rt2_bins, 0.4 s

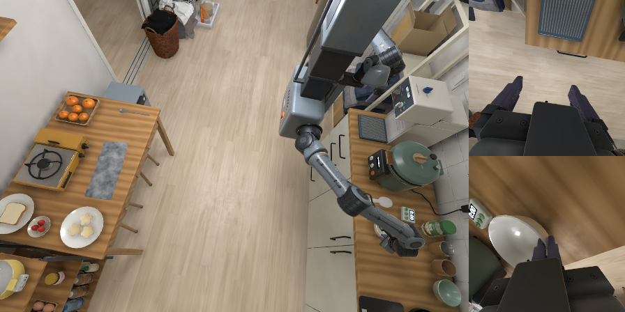R 531 -579 179, 21 30 -93, -52 -77 -37, 8. L 370 170 386, 0 0 -100, 0 -100 0, 94. Base. Camera -295 -820 1342, -1 41 -91, 98 19 7

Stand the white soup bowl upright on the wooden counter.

0 128 128 114 128 128 128 255 128 128 128 128 128 128 0 128 128 128
